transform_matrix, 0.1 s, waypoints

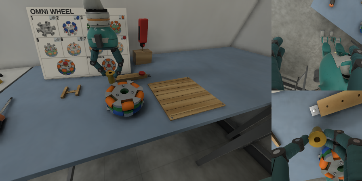R 457 -212 73, 0 0 -100, -71 -70 0, 27, tips 0 -23 145, 12 21 146, -12 22 147. L 362 239 451, 0 0 -100, 0 -100 0, 126, tips 0 75 145, 12 -74 147, -12 -74 147. Base. Head -46 41. Camera 168 -60 248, 53 -54 -65, -71 -70 0
right matrix: 0.704 -0.710 0.004 0.457 -0.710 -0.704 -0.001 -0.212 0.003 -0.003 -1.000 0.073; gripper: 0.027; thumb: 0.000 -0.023 0.145; index: 0.012 0.021 0.146; middle: -0.012 0.022 0.147
left matrix: 1.000 0.001 0.000 0.362 0.001 -1.000 0.000 0.239 0.000 0.000 -1.000 0.451; gripper: 0.126; thumb: 0.000 0.075 0.145; index: 0.012 -0.074 0.147; middle: -0.012 -0.074 0.147
base: 0.000 0.000 0.000
head: -0.795 0.710

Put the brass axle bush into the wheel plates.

right matrix: 0.702 -0.712 0.000 0.449 -0.712 -0.702 -0.005 -0.211 0.004 0.003 -1.000 0.112; gripper: 0.013; thumb: 0.000 -0.006 0.139; index: 0.012 0.010 0.143; middle: -0.012 0.008 0.142
left matrix: 1.000 0.001 0.000 0.362 0.001 -1.000 -0.001 0.239 0.000 0.001 -1.000 0.451
head: -0.787 0.692
